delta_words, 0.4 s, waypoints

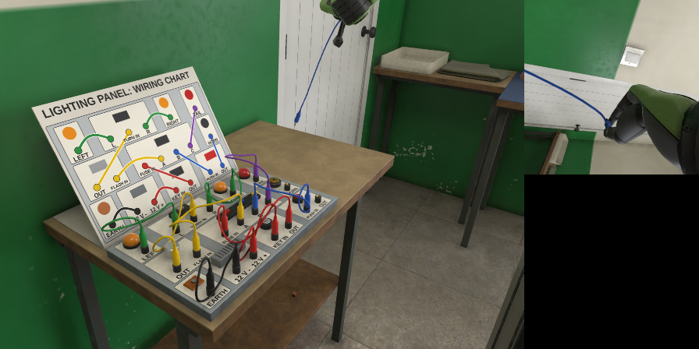R 228 128 1179, 57 31 76, -70 -30 65, 0, tips 15 37 124, 16 59 126, 7 45 63, -10 43 55. Camera 1332, 0 47 88, 100 -1 0

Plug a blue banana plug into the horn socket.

R right 121 away 34 cw 10t501513495i503485495m500500500r500500500
